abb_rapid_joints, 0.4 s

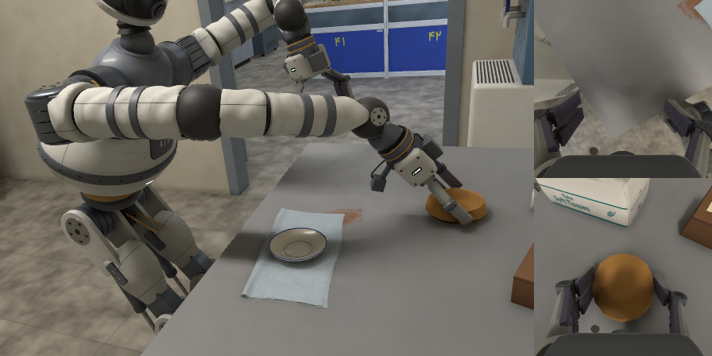R joints 118 6 69 47 -91 -38 34, 707 -29 25, 61 24 -76, 28 -96 -7, 87. L joints 146 48 74 122 -85 -80 38, 423 171 125, 30 -1 -95, -54 -83 -16, 120. Torso joints 357. Camera 705 -815 446, -38 83 -42, 92 36 -12
T_ROB_R: MoveAbsJ [117.9,6.2,68.7,46.8,-91.5,-38.3,33.7], vmax, fine, tool0;
T_ROB_R: g_MoveTo 87.0;
T_ROB_L: MoveAbsJ [145.8,47.9,74.3,121.9,-85.4,-79.9,38.2], vmax, fine, tool0;
T_ROB_L: g_MoveTo 119.6;
Set_torso [357.1];

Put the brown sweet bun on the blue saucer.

T_ROB_R: MoveAbsJ [120.1,7.0,68.7,48.6,-90.8,-39.7,34.2], vmax, fine, tool0;
T_ROB_R: g_MoveTo 86.0;
T_ROB_L: MoveAbsJ [145.9,47.9,74.4,121.9,-85.4,-79.9,38.2], vmax, fine, tool0;
